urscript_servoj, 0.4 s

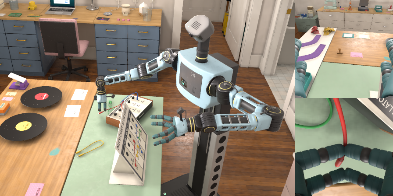R joints 16 46 -3 54 -121 80 87, 429 -521 41, 8 22 -97, 39 89 23, 0, tips 19 -5 110, 19 7 110, -19 6 109, -19 -4 109. L joints 74 99 -67 120 -61 15 -114, 545 328 520, 88 -45 -15, -45 -89 0, 112, tips 19 66 131, 19 -66 131, -19 -66 131, -19 66 131. Torso joints 822. Base. Camera 1134 1234 1374, -43 -72 -54, -86 50 2
servoj([0.2751, 0.8038, -0.0473, 0.9506, -2.1050, 1.3959, 1.5260]) # right
rq_move(255) # right
set_thumb([0.019, -0.005, 0.110]) # right
set_index([0.019, 0.007, 0.110]) # right
set_middle([-0.019, 0.006, 0.109]) # right
set_ring([-0.019, -0.004, 0.109]) # right
servoj([1.2896, 1.7316, -1.1701, 2.0880, -1.0595, 0.2571, -1.9829]) # left
rq_move(0) # left
set_thumb([0.019, 0.066, 0.131]) # left
set_index([0.019, -0.066, 0.131]) # left
set_middle([-0.019, -0.066, 0.131]) # left
set_ring([-0.019, 0.066, 0.131]) # left
set_torso([0.822])
set_base([0.000, 0.000, 0.0000])

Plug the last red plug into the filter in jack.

servoj([0.2649, 0.8007, -0.0276, 0.9702, -2.1159, 1.4090, 1.5325]) # right
set_thumb([0.019, 0.005, 0.102]) # right
set_index([0.019, -0.008, 0.097]) # right
set_middle([-0.019, -0.007, 0.098]) # right
set_ring([-0.019, 0.009, 0.097]) # right
servoj([1.3001, 1.7299, -1.1694, 2.0834, -1.0622, 0.2679, -1.9760]) # left
set_torso([0.830])
set_base([0.000, 0.000, -0.0002])
